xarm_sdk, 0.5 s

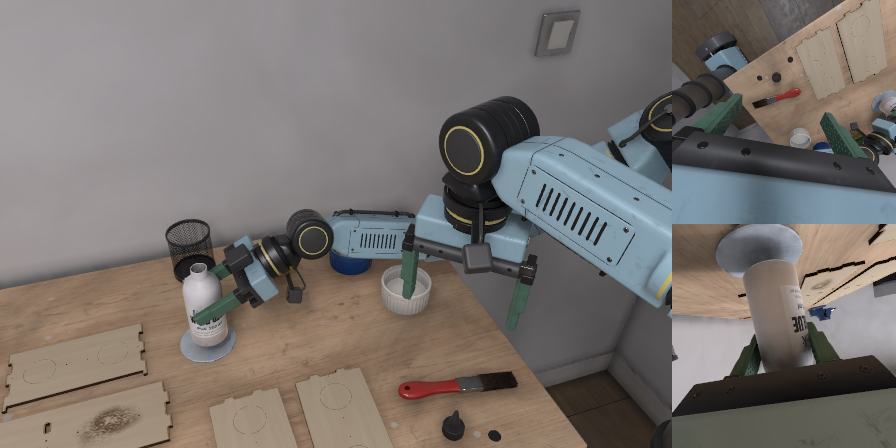R 743 -372 98, 91 7 -40, -8 100 0, 58. L 453 -92 273, 0 0 -100, 74 -67 0, 110. Camera 731 309 727, -25 -77 -59, -95 31 0
right.set_servo_cartesian([743.1, -372.4, 97.5, 179.8, 66.6, -175.7])
right.set_gripper_position(450)
left.set_servo_cartesian([453.0, -92.1, 272.7, 179.9, -0.1, 47.8])
left.set_gripper_position(850)

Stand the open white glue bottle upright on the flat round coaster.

right.set_servo_cartesian([746.4, -376.1, 93.2, 180.2, 66.6, -176.0])
right.set_gripper_position(404)
left.set_servo_cartesian([452.1, -91.8, 272.6, 179.9, 0.0, 47.8])
